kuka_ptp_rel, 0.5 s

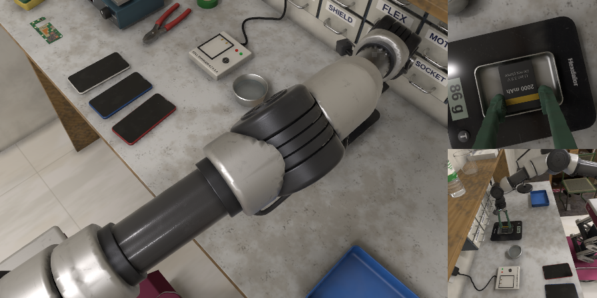R joints 14 70 35 48 -23 64 -80, 755 39 40, 4 21 -98, 100 -2 3, 45. Torso joints 190. Camera 179 -234 808, 36 41 -84, 75 -67 0

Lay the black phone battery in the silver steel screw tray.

PTP_REL {A1 0.18, A2 0.02, A3 0.21, A4 -0.03, A5 0.15, A6 0.26, A7 -0.42}
GRIP(60.1)
